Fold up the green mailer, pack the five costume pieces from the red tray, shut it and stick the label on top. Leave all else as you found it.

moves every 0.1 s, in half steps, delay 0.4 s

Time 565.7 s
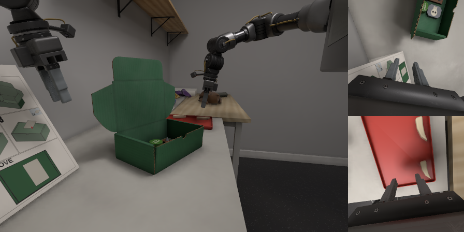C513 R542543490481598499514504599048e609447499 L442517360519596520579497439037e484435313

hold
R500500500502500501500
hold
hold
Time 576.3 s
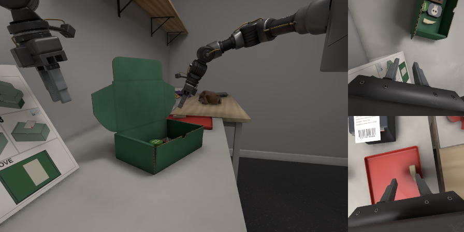C513 R512547506460591502511503599048e596456494 L442517360519596520579497439037e484435313

hold
R501500498500500500495
hold
R500500500500500500495
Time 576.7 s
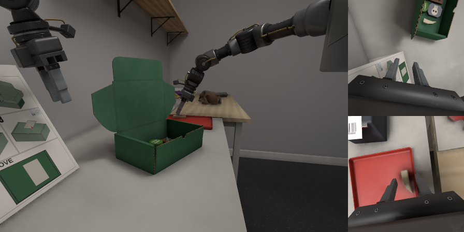C513 R510555511459591502509502600048e592462492 L442517360519596520579497439037e484435313

R500500500500500500495
hold
R501500498500500500495
hold
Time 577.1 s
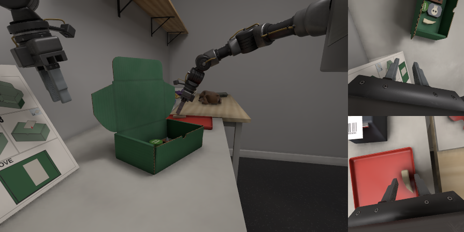C513 R510555511458591502509502600043e592462492 L442517360519596520579497439037e484435313

R500498500500500500495
hold
hold
hold
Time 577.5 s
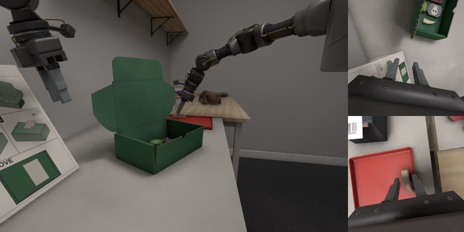C513 R510555510458591502509502600033e592462492 L442517360519596520579497439037e484435313

R499504495
R497508489
R496522491
R498534496
R501528498
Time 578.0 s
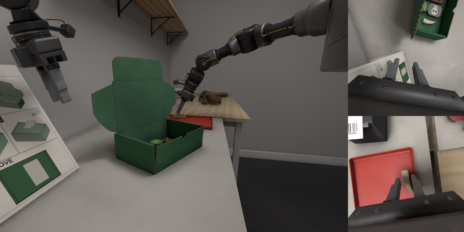C513 R510555511458591502509502600028e592462492 L442517360519596520579497439037e484435313

R504522498500500500495
R503522499
hold
R502522497495498497495
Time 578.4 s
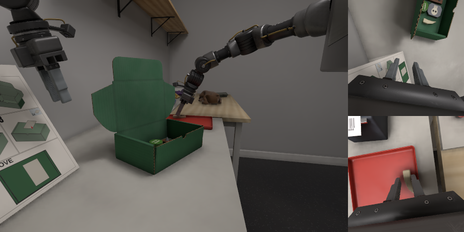C513 R509558509458591503510502600028e591464491 L442517360519596520579497439037e484435313

hold
R503522495497500498495
hold
R502522497498500496495
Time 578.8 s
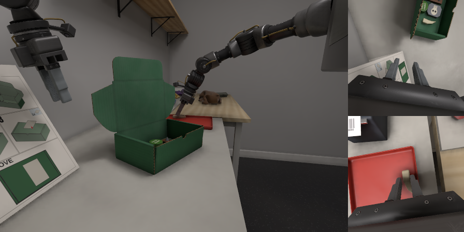C513 R509558509457590504510500600023e592465491 L442517360519596520579497439037e484435313

hold
R502522497498498496495
hold
R504522498497500498497
